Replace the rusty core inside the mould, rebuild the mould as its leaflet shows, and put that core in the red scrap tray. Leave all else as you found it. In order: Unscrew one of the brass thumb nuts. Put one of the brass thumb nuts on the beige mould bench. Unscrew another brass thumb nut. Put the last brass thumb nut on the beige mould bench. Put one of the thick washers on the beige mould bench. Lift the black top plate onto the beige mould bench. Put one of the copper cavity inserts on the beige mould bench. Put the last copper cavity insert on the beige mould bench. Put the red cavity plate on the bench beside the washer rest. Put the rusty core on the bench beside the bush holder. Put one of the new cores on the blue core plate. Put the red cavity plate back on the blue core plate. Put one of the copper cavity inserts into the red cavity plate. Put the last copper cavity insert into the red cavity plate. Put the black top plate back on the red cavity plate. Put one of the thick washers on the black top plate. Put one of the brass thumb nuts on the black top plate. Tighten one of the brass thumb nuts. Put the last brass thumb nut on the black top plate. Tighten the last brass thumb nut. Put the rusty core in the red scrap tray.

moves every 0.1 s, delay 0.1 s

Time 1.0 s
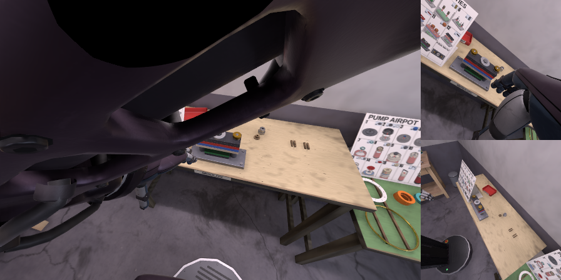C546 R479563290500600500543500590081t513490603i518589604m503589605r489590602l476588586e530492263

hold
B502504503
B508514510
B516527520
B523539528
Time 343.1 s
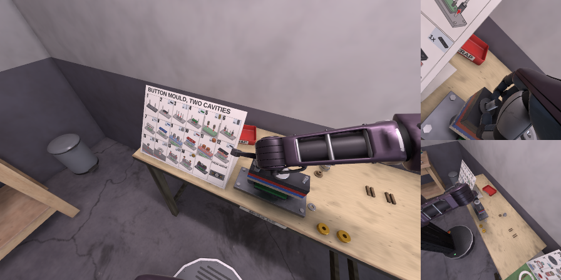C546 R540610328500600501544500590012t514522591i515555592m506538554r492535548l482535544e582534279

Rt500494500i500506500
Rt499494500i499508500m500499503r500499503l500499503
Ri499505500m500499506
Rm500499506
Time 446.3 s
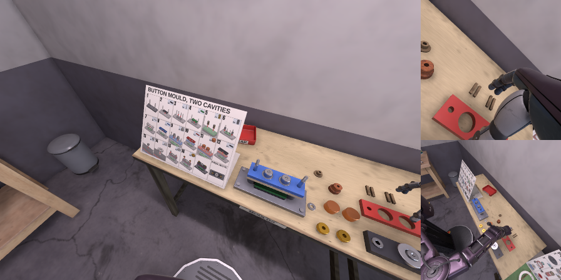C546 R643615297500600501544500590076t512495605i520583606m506584606r492534555l482533550e614552213

R522535493
R511534496
R503530499
R499523500
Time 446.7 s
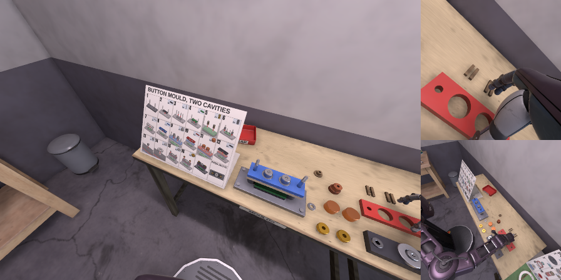C546 R651629294500600500544500590076t512495605i520583606m506584606r492534555l482533550e614556217

R499517500
R499509500
hold
hold
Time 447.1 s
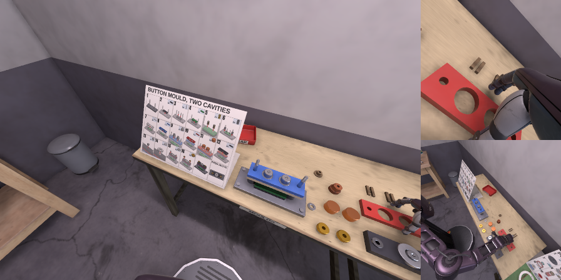C546 R652635294500600501544499590076t512495605i520583606m506584606r492534555l482533550e614559220

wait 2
R499501500t500501500
R499504500t500506501i500498500m500498500r500500499l500500499
R498506501t500501500i499500500m500501500r500499500l500500499
R498506501t500507501i499497501m500497500r500500499
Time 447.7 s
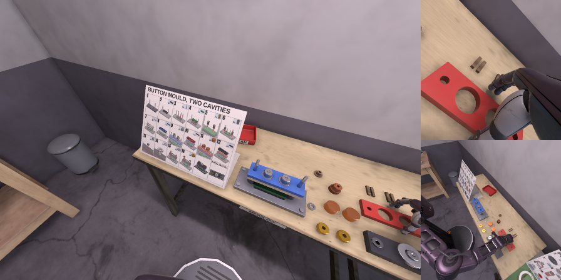C546 R652636294500600501544499590072t512498605i520582606m506583606r492534555l482533550e614560221

R498506501t500498500i500501500m500501500r500500501l500500501
R498506501t500507501i500496501m500496500r500500499l500500499
Rt501516501i500492501m500492500r500500498l500500498
R498501501t501524500i499488501m500488500l501500498
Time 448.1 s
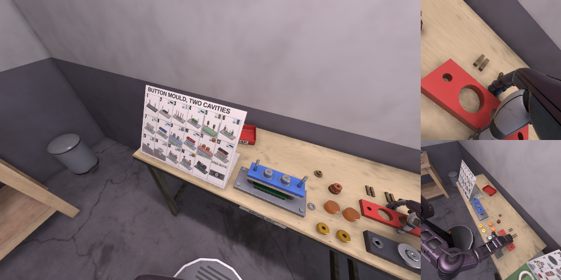C546 R651638295500600501544499590066t512502606i520580607m505581606r492534555l482533549e614561222

Rt500491498i500504498m500503499r500500501l500500501
Rt500495499i500504499m500499499
Rt500506499i500499500m500494499r500500499l500500499
Rt501522498i500489501m500486499
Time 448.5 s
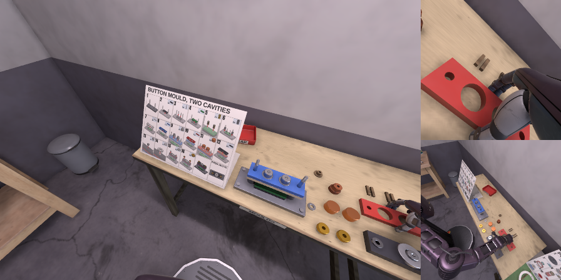C546 R651639295500600501544499590062t513504605i519579606m505577605r492534555l482533549e614561222

R498499499t501520498r500500498
Rt501520497i500490499m499486498r500500498l501500498
Rm499485498r500500498
Rt501520497r500500498l500500498
Rt501521497r500500498l500500498
Rm500487498r500500498
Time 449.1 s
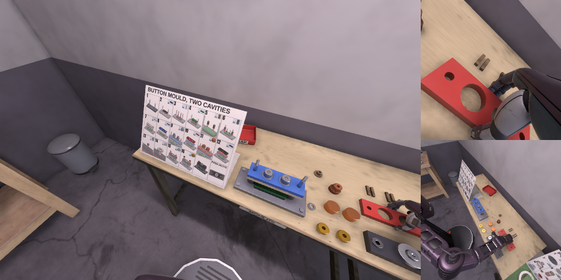C546 R651639295500600501544499590053t513508605i520574606m505573605r492534551l482533545e614561222

hold
hold
Rr500501498l500501499
hold
hold
hold
hold
R498498500
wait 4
R498495500
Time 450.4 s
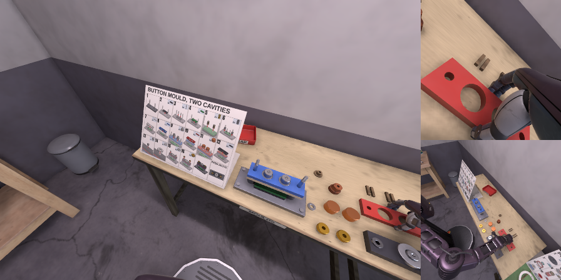C546 R651639295500600501544499590053t513508605i520574606m505573605r492534548l482534543e614561222

R498492500
R498487500
R498484500
R498479500
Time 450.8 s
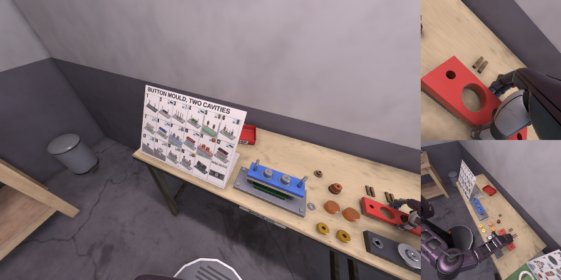C546 R651636295500600501544499590053t513508605i520574606m505573605r492534548l482534543e614560221

R497476500
R495473500
R493470500
R489467501
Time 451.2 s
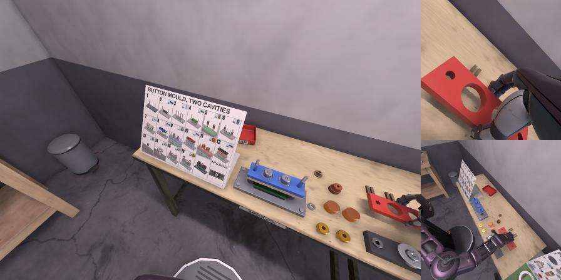C546 R650627295500600501544499590053t513508605i520574606m505573605r492534548l482534543e614557218

R483465502
R476465504
R471466505
R466469506
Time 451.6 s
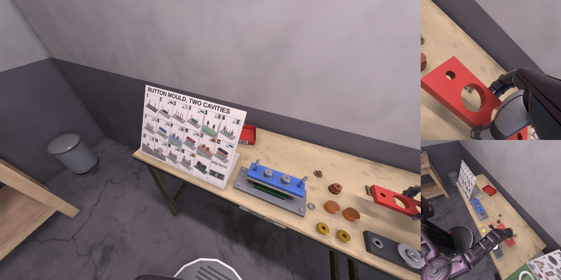C546 R644615296500600501544499590053t513508605i520574606m505573605r492534548l482534543e614554213

R462472508
R458476508
R457480508
R456482509
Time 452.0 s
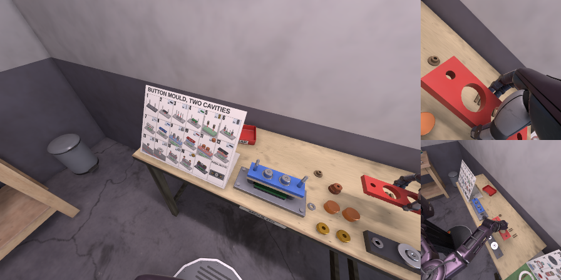C546 R630605299501600501544499590053t513508605i520574606m505573605r492534548l482534543e613552210

R456485509
R456487510
R456489511
R456491511e500489520
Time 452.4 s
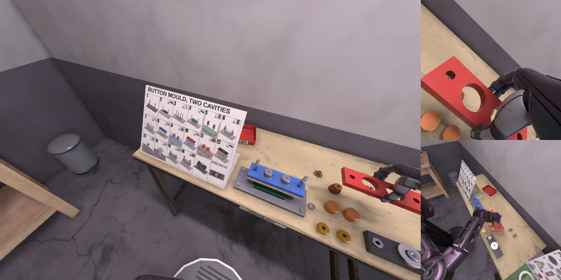C546 R613600303501600501544499590053t513508605i520574606m505573605r492534548l482534543e614550213

R455492511
R454493511
R454494513t500522496i499492500m500487497r500501499l500501499
R454496513
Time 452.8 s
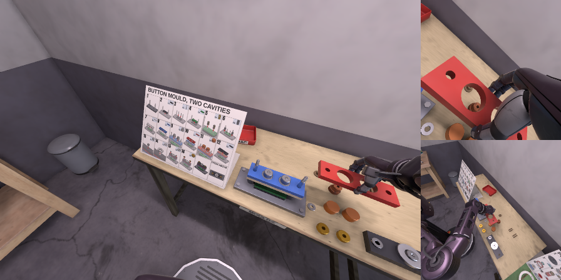C546 R597598307500600501544499590053t513508605i520574606m505573605r492534548l482534543e614546222

R454497514
R453497513e491489539
R453497514e487483541
R456498513e483477540
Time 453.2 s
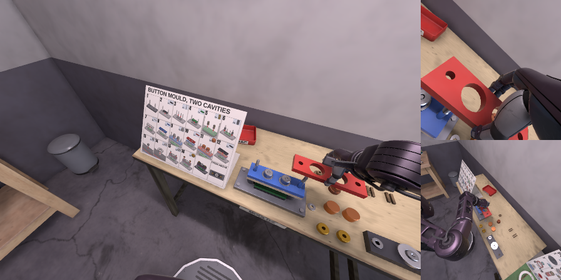C546 R580597312500600501544499590053t513508605i519574606m506573605r492535547l482535542e611543236

R460499512e481475537
R465500510e481479533
R470501509e482484528
R474502508e482485525
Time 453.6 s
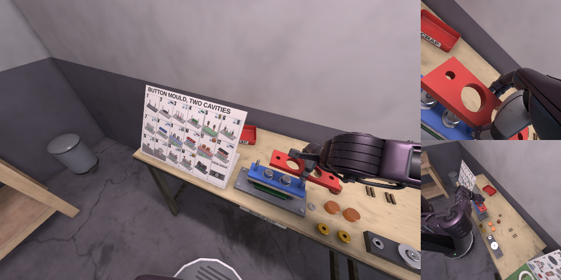C546 R565597317500600501544499590053t513508605i519574606m506573605r492535547l482535542e605534251

R477502508
R481501507
R484501505
R487501504e491496510
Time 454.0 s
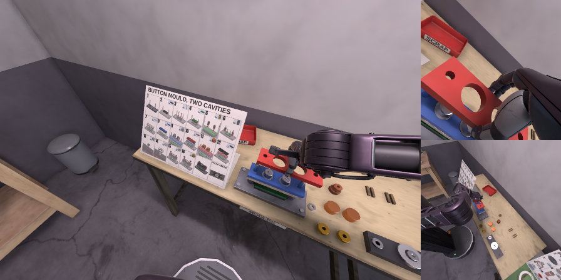C546 R558598320500600501544499590053t513508605i519574606m506573605r492535547l482535542e599531260

R490501503
R494500502e494494504
hold
hold
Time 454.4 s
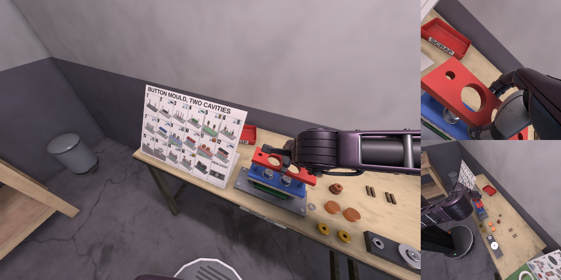C546 R555599321500600500544500590053t513508605i519574606m506573605r492535547l482535542e596529263

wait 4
R499499499
hold
hold
R499500499499500499500
R500501499499499498500
R500501498499499497500
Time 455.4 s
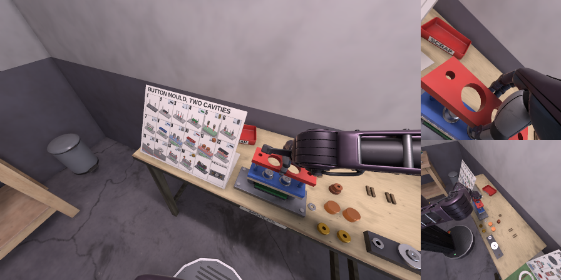C546 R555599321501600500544500590053t513508605i519574606m506573605r492535547l482535542e595529263

R500501498499499497500
hold
hold
hold
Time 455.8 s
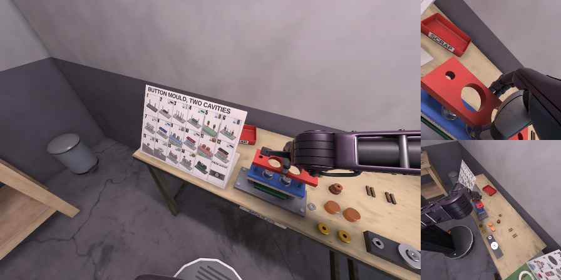C546 R555600321504600499543500590053t513508605i519574606m506573605r492535547l482535542e595529264

hold
R498500500
R498501500
hold
R499501499
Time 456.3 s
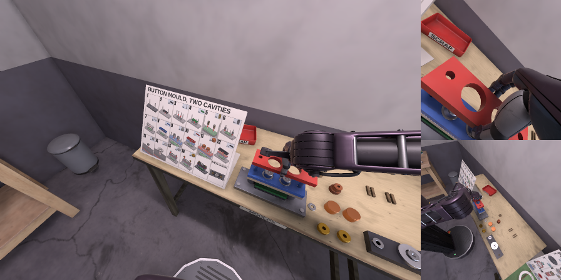C546 R555600321504600499543500590053t513508605i519574606m506573605r492535547l482535542e595529264

R499501499
R498502499
R498501500
R498501500
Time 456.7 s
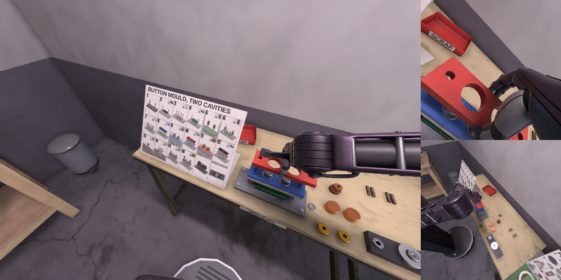C546 R555601321504600499543500590053t513508605i519574606m506573605r492535547l482535542e595530265

R499501500
R499501499
R499501499
hold
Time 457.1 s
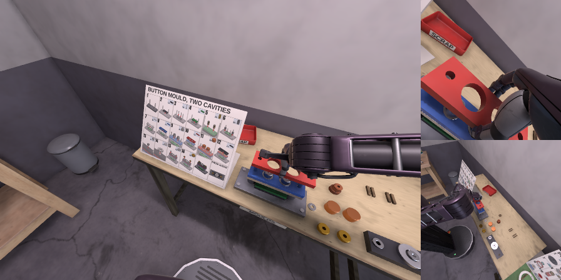C546 R555602321504600499543500590053t513508605i519574606m506573605r492535547l482535542e595530265

R499501499
R499501500
R499502500
R499503500
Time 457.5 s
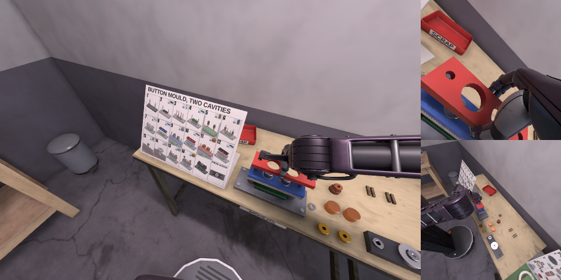C546 R555603321504600499543500590053t513508605i519574606m506573605r492535547l482535542e595531265

R498504499
R498504499
R499504499
R499504500
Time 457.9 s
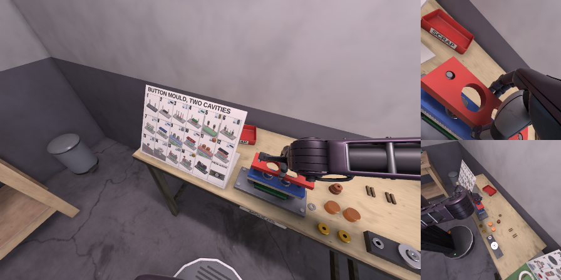C546 R555605321504600499543500590053t513508605i519574606m506573605r492535547l482535542e595532266

R499504500
R498504500
R498503499
R499503499
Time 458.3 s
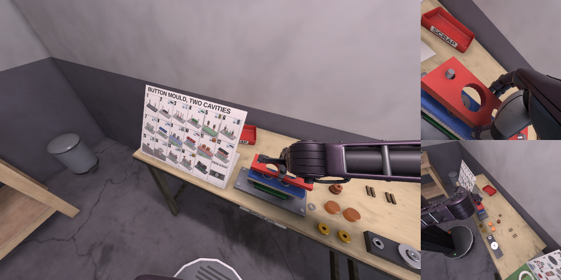C546 R555607321504600499543500590053t513508605i519574606m506573605r492535547l482535542e595533266

R499505499
R499499500
hold
hold
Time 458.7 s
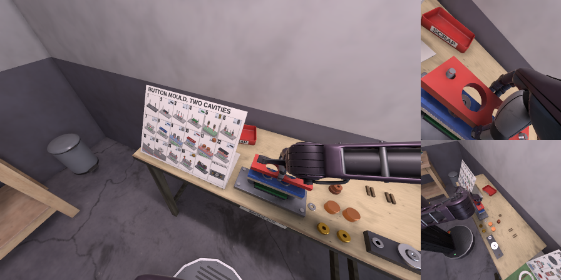C546 R556607321504600499543499590053t513508605i519574606m506573604r492535547l482535542e595534267

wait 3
R498499499
R497499499
hold
hold
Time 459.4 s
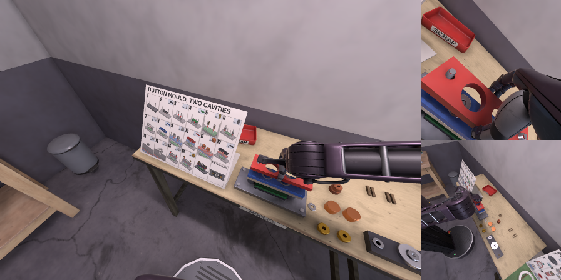C546 R555607321504600499543500590053t513508605i519574606m506573605r492535547l482535542e595534267

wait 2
R499499499
hold
R499500499
hold
R499501500
hold
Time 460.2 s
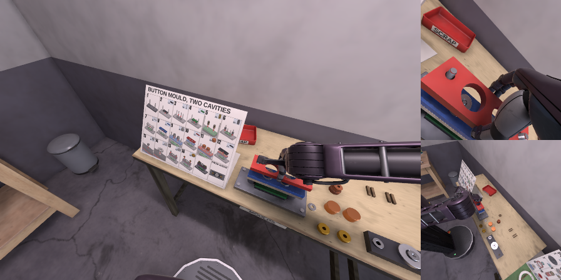C546 R555607321504600499543500590053t513508605i519574606m506573604r492535547l482535542e595534267

R498501500
hold
R498500499
R498500499
